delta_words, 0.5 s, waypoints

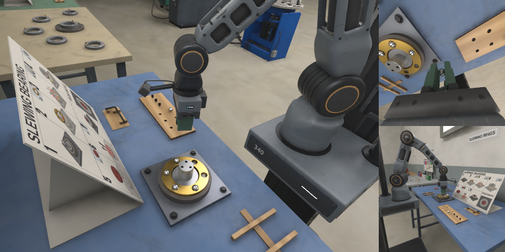R 17 380 473, 0 100 0, -17 -1 98, 15. Base. Camera 482, 5 63 77, 100 -8 0

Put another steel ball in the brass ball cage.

R right 48 down 7 near 98 cw 1 close 5 B500500500
